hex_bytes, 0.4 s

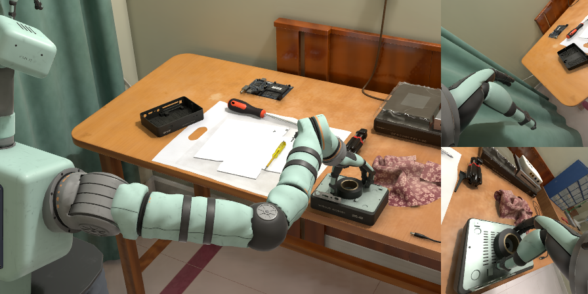R 234 965 1264, 0 100 -1, 95 0 32, 70, tips 13 -1 104, 18 80 105, 3 81 105. L -556 644 1666, 0 100 0, -52 0 -85, 81, tips 13 10 103, 18 -89 104, 3 -89 105. Camera 1017, -4 55 83, 100 7 0

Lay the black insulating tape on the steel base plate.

7E67F565F8008008000397FF7B67FF80183F80180D85080D800800800800800800000800800800800800800800800800
